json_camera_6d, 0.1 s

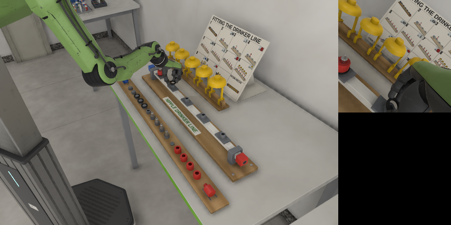R 14 -146 1250, 6 77 63, 80 -42 43, 22, tips 15 28 124, 23 63 125, 6 66 125, -10 43 56. Base. Camera 786, -7 -77 -63
{"arm": {"position": [0.014, -0.146, 1.250], "rotation": [-0.592, -0.481, 0.647, 0.804, -0.416, 0.426], "gripper": 0.022, "thumb": [0.015, 0.028, 0.124], "index": [0.023, 0.063, 0.125], "middle": [0.006, 0.066, 0.125], "ring": [-0.010, 0.043, 0.056]}, "base": [0.000, 0.000, 0.000]}

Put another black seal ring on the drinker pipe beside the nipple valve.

{"arm": {"position": [0.014, -0.143, 1.252], "rotation": [-0.596, -0.480, 0.644, 0.801, -0.417, 0.430], "gripper": 0.007, "thumb": [0.016, 0.039, 0.121], "index": [0.023, 0.058, 0.124], "middle": [0.006, 0.061, 0.123], "ring": [-0.010, 0.043, 0.056]}, "base": [0.000, 0.000, -0.001]}
